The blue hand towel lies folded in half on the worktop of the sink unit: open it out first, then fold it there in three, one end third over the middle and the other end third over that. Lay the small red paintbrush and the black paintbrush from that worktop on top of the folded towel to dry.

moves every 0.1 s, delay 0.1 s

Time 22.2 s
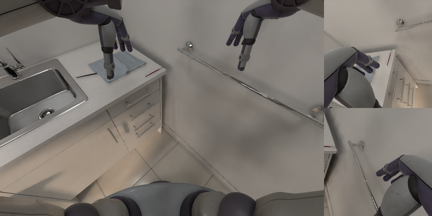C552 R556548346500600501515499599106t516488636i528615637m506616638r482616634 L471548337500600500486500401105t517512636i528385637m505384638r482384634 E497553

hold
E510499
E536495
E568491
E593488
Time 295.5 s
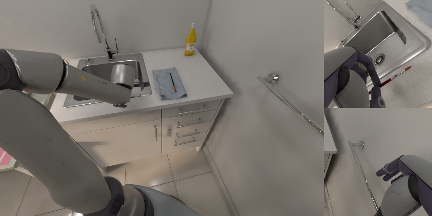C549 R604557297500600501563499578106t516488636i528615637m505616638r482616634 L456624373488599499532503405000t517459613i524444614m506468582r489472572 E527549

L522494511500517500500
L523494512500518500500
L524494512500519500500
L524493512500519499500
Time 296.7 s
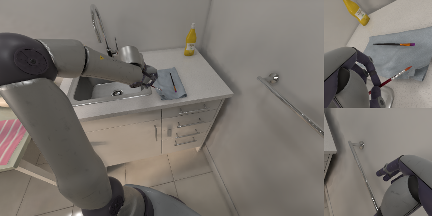C549 R604557297500600501563499578106t516488636i528615637m506616638r482616634 L485618391491599507452502412000t517458613i524444614m505468582r489472572 E527549

L514501520501518501500
L513501519500517501500
L514501519500518500500
L515501520500519500500
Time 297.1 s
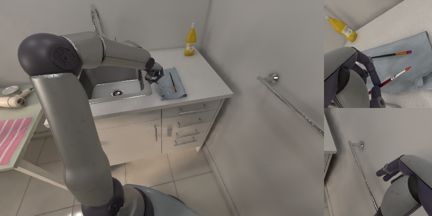C549 R604557297500600501563499578106t516488636i528615637m505616638r482616634 L491618400493599510431502428000t517458613i524444614m506468582r489472572 E527549

L516503520500519500500
L516505520500519500500
L517509522500519500500
L517513523500519499500
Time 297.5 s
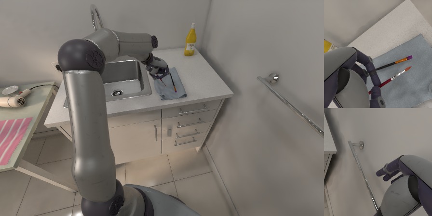C549 R604557297500600501563499578106t516488636i528615637m505616638r482616634 L498620409496599511413502451000t517458613i524444614m506468582r489472572 E527549

L515517522500517499500
L513520519501514500500
L509521512501509500500
L504520506500504500500
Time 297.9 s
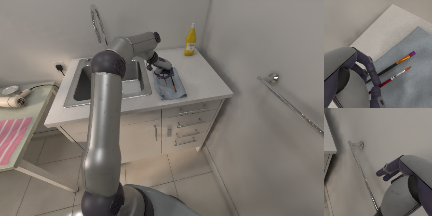C549 R604557297500600501563499578106t516488636i528615637m505616638r482616634 L505628418499599512404502473000t517458613i524444614m506468582r489472572 E527549

L501517503
L501513501
L500508500
L500505500
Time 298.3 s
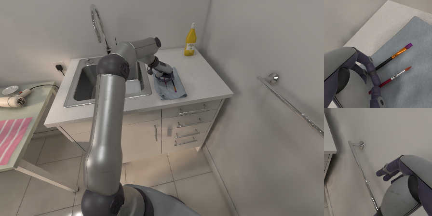C549 R604557297500600501563499578106t516488636i528615637m505616638r482616634 L505634419499599512403502475000t517458613i524444614m506468582r489472572 E527549

L500503500
L500501500
hold
hold
Lt500499499i500502498
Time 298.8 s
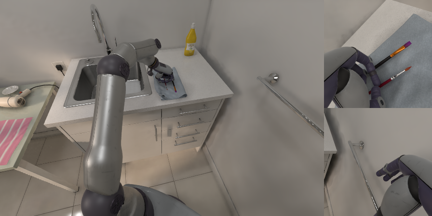C549 R604557297500600501563499578106t516488636i528615637m506616638r482616634 L505636419499599512403502475000t517458613i524444614m506468582r489472572 E527549

Lt500499500i500501500
Lt500501500i500499500
Lt500502500i500498500
Lt500503500i500495500m500500502r500500502
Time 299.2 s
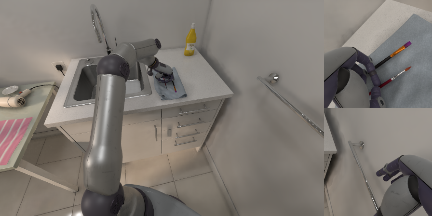C549 R604557297500600501563499578106t516488636i528615637m505616638r482616634 L505635419499599512403502475000t517459613i524444614m505468582r489472572 E527549

Lt500508500i501490500m500498509r500499508
Lt500509500i501488500m500497510r500499511
Lt500506500m500497510r500498511
Lm500497508r500499508
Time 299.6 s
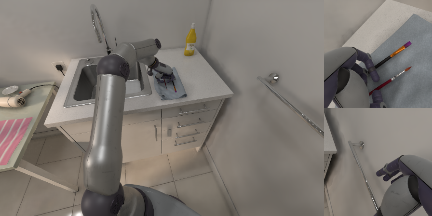C549 R604557297500600501563499578106t516488636i528615637m506616638r482616634 L505635419499599512403502475002t517467613i525432614m506466591r489471581 E527549

Li500499500r500499505
hold
Lm500499502
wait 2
L500497500
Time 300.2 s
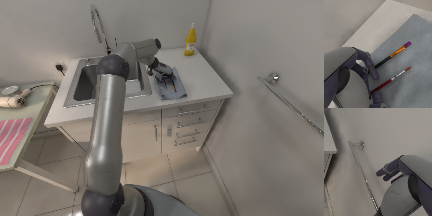C549 R604557297500600501563499578106t516488636i528615637m506616638r482616634 L505635419499599512403502475005t517468613i525430614m505464598r489470588 E527549

L500493500
L500484500
L499476499
L495468496
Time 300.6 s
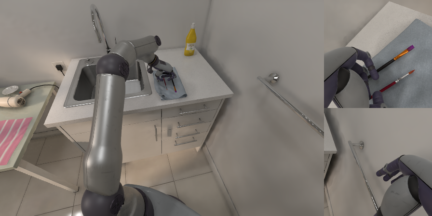C549 R604557297500600501563499578106t516488636i528615637m506616638r482616634 L505631419499599512403502475005t517468613i525430614m505463599r489470588 E527549

L489463492500498500500
L481464485500495500500
L473466479499494500500
L467467476499493500500
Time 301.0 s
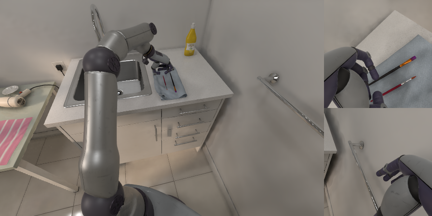C549 R604557297500600501563500578106t516488636i528615637m505616638r482616634 L499615414499599512405502470005t517468613i525430614m505463599r489470588 E527549

L465470475500492500500
L461472475500490500500
L460476476499489500500
L460479477499489500500
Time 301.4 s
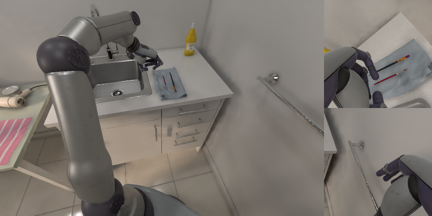C549 R604557297500600501563500578106t516488636i528615637m506616638r482616634 L482602403497599512410503457005t517468613i525430614m506463599r489470588 E527549

L462481480500489500500
L470486485500491501500
L481491490499495501500
L491496495
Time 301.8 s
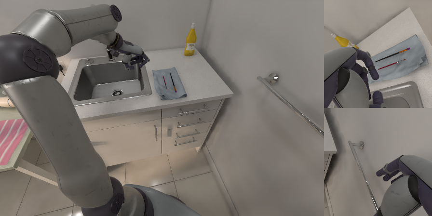C549 R604557297500600501563500578106t516488636i528615637m506616638r482616634 L469596396496599512416503445005t517468613i525430614m505463599r489470588 E527549

L498499499500499500500
hold
hold
hold
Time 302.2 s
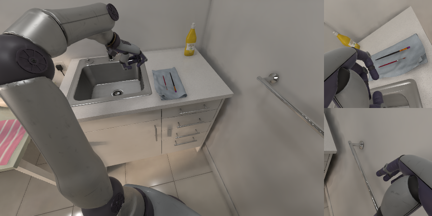C549 R604557297500600501563499578106t516488636i528615637m506616638r482616634 L467594394495599511418503443005t517468613i525430614m505463599r489470588 E527549

L500500500
hold
hold
hold
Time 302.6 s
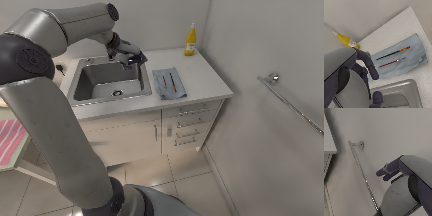C549 R604557297500600501563499578106t516488636i528615637m506616638r482616634 L467594394495599511418503443005t517468613i525430614m506463599r489470588 E527549

hold
hold
hold
hold
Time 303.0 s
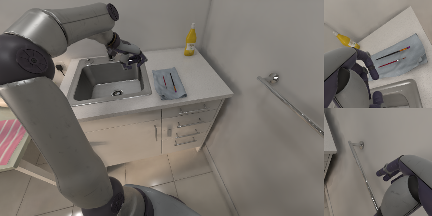C549 R604557297500600501563499578106t516488636i528615637m505616638r482616634 L467594394495599511418503443005t517468613i525430614m505463599r489470588 E527549

done
